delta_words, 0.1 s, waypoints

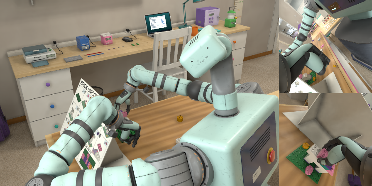R -104 682 1144, 1 100 -1, -85 0 -52, 28, tips 13 18 105, 20 59 105, 5 58 105. L -44 586 774, 3 100 1, -84 3 -54, 0, tips 18 -37 67, 15 -40 105, 5 -37 63. Base. Camera 797, -2 45 89, 100 4 0

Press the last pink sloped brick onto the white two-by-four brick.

R down 6 tipaway 0 close 17t501525492i499489497m500489496 L away 1 tipaway 0t501500500i500500501m500500500 B500500500
